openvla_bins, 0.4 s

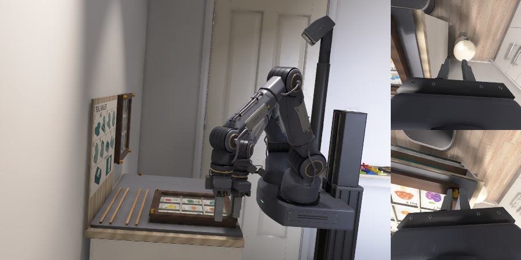R 135 284 1373, -8 99 12, 35 14 -93, 15. L 66 247 1168, -8 99 12, 3 12 -99, 28. Base. Camera 1332, 8 -99 -11

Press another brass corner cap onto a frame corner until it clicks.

128 132 128 128 128 128 0 128 128 128 128 128 128 64 128 128 128
